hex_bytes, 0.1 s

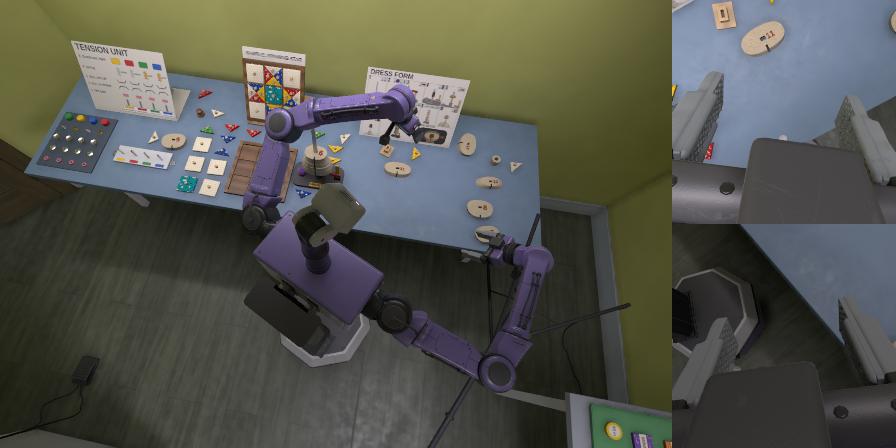R 457 1082 345, -54 71 46, 65 0 76, 81. L 224 904 678, 32 91 28, 67 0 -75, 89. Base. Camera 1331, -1 93 36, 100 1 0

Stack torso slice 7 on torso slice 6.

80080080080080080024A7F780C805800800800000800800734
